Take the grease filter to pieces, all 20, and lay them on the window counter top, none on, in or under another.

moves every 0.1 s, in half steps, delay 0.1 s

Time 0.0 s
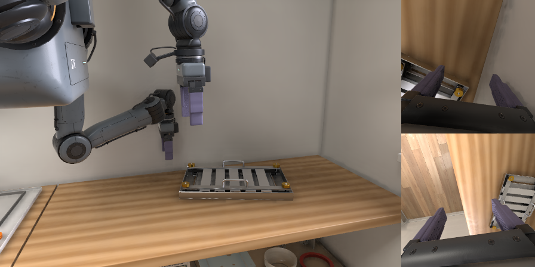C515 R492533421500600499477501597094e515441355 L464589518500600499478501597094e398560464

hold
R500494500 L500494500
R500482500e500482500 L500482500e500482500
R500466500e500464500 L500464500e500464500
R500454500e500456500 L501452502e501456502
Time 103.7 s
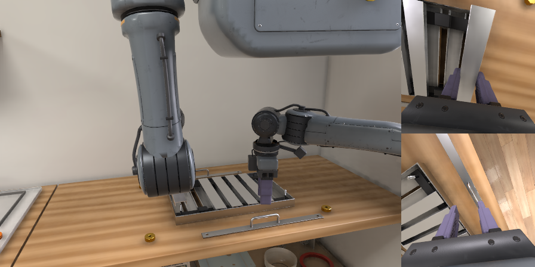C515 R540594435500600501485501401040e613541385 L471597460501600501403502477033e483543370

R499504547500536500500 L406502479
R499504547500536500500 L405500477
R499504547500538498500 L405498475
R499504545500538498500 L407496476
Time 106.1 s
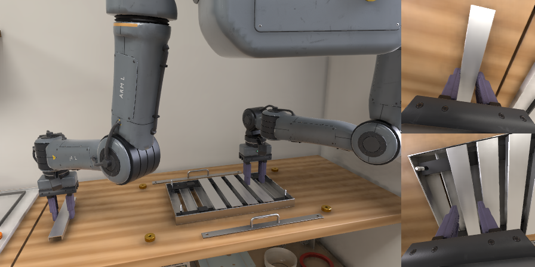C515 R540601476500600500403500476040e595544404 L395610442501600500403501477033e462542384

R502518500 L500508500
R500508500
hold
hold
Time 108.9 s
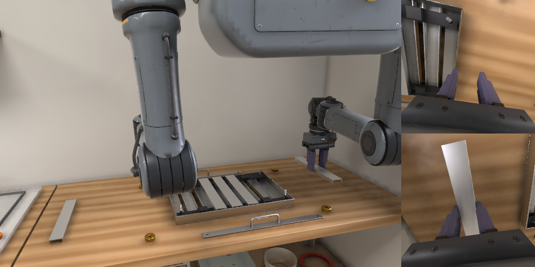C515 R602596490500600500403500477033e597544401 L470597460500600500403500477040e481543370

R585516525 L607502525
R577522521 L605502525
R568528519 L601498526
R542534512 L581500522
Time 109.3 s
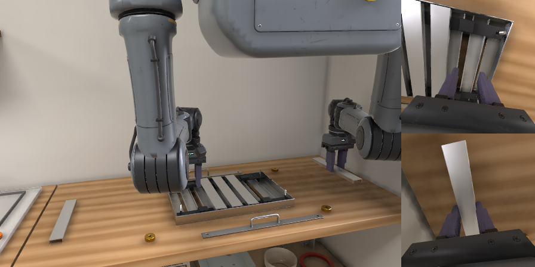C515 R618600495500600500403500477033e598544407 L490597464500600500403500477040e479544374

R517534505 L560502518
R502522500 L531502508
hold
hold
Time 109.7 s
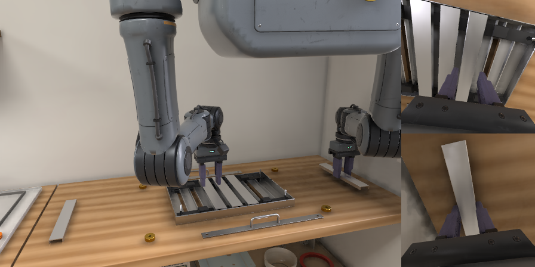C515 R624606497501600500403501477033e600543410 L504597468500600500403500477040e480544380

hold
R498508500 L500512500
R498514500 L500526498
R500516500 L500532498
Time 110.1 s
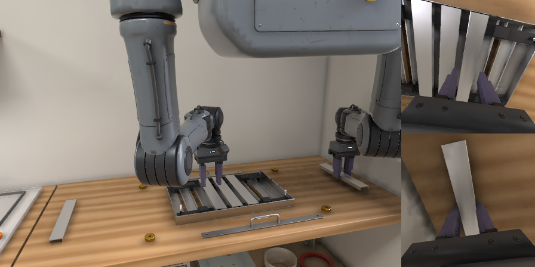C515 R624607497501600500403501477033e600543410 L504598468501600500403501477040e479544380

R500514500 L500532498
R500512500 L500526500
R498510500 L498520498
hold
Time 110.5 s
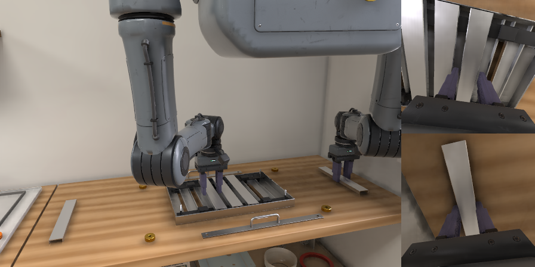C515 R624610497501600500403501477033e600543410 L504606467501600500403501477040e478544380

L500502500
hold
R500504500500500500515 L500500500500500500488
R500504500500500500507
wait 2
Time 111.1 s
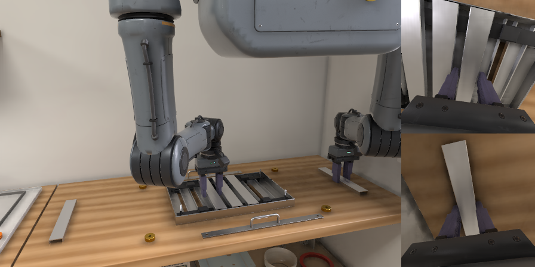C515 R623611497501600500403501477033e601543410 L504606467501600500403501477040e478544380

hold
R500500500
hold
L500500500
